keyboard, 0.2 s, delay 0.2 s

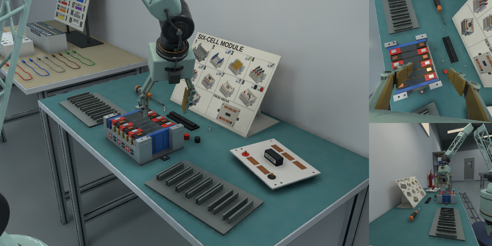R -60 532 1120, -11 92 39, 97 1 26, 116. Camera 668, 0 46 89, 100 0 0

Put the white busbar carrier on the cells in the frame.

> d45 r2 s19 k3 e11 x34
